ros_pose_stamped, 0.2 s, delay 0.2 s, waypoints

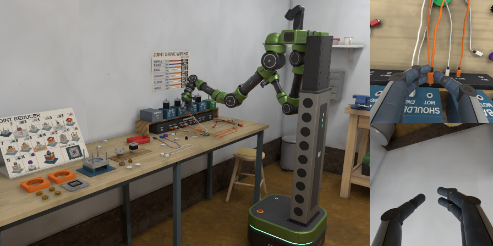R 492 -495 1092, 69 -41 -59, 34 91 -23, 23, tips 0 -20 145, 12 20 146, -12 20 146. L 677 341 951, 0 -1 -100, 9 100 -1, 6, tips 0 12 144, 12 -10 146, -12 -13 146. Base. Camera -833 2149 1443, 63 -74 -24, -76 -65 0
right_pose: {position: {x: 0.4922, y: -0.4949, z: 1.0923}, orientation: {x: 0.106, y: 0.886, z: -0.181, w: 0.413}}
right_gripper: {position: 0.0233}
right_thumb: {thumb_x: 0.0000, thumb_y: -0.0204, thumb_z: 0.1452}
right_index: {index_x: 0.0115, index_y: 0.0199, index_z: 0.1463}
right_middle: {middle_x: -0.0115, middle_y: 0.0199, middle_z: 0.1463}
left_pose: {position: {x: 0.6767, y: 0.3413, z: 0.9514}, orientation: {x: 0.043, y: 0.999, z: -0.003, w: 0.001}}
left_gripper: {position: 0.0059}
left_thumb: {thumb_x: 0.0000, thumb_y: 0.0116, thumb_z: 0.1438}
left_index: {index_x: 0.0115, index_y: -0.0097, index_z: 0.1461}
left_middle: {middle_x: -0.0115, middle_y: -0.0129, middle_z: 0.1461}
base: {forward: 0.0000, left: 0.0000, turn_left: 0.000}

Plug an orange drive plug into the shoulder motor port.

right_pose: {position: {x: 0.4918, y: -0.4955, z: 1.0921}, orientation: {x: 0.106, y: 0.886, z: -0.181, w: 0.413}}
right_gripper: {position: 0.0234}
right_thumb: {thumb_x: 0.0000, thumb_y: -0.0214, thumb_z: 0.1456}
right_index: {index_x: 0.0115, index_y: 0.0209, index_z: 0.1466}
right_middle: {middle_x: -0.0115, middle_y: 0.0209, middle_z: 0.1466}
left_pose: {position: {x: 0.6804, y: 0.3406, z: 0.9489}, orientation: {x: 0.044, y: 0.999, z: -0.002, w: 0.004}}
left_gripper: {position: 0.0000}
left_thumb: {thumb_x: 0.0000, thumb_y: -0.0002, thumb_z: 0.1385}
left_index: {index_x: 0.0115, index_y: 0.0010, index_z: 0.1417}
left_middle: {middle_x: -0.0115, middle_y: -0.0029, middle_z: 0.1420}
base: {forward: 0.0000, left: -0.0002, turn_left: -0.001}
